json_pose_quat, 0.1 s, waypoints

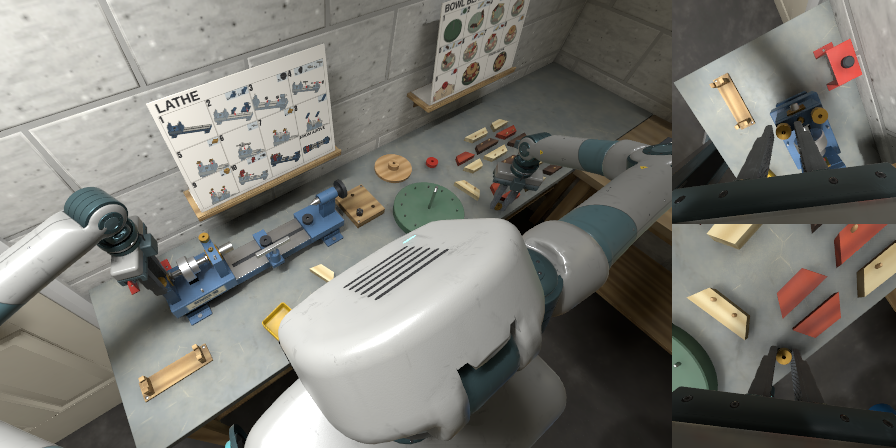R 329 -786 19, 0 1 -100, -77 -64 -1, 23. L 559 208 199, -1 0 -100, 96 -28 0, 35. Base. Camera 49 83 926, 47 -34 -82, -57 -82 1
{"right": {"position": [0.329, -0.786, 0.019], "rotation": [0.003, -0.907, 0.422, 0.000], "gripper": 0.023}, "left": {"position": [0.559, 0.208, 0.199], "rotation": [0.001, -0.801, -0.599, 0.003], "gripper": 0.035}, "base": [0.000, 0.000, 0.000]}

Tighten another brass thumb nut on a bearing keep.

{"right": {"position": [0.328, -0.786, 0.018], "rotation": [-0.001, -0.908, 0.419, -0.001], "gripper": 0.000}, "left": {"position": [0.559, 0.209, 0.198], "rotation": [0.001, -0.738, -0.675, 0.003]}, "base": [0.000, 0.000, 0.001]}
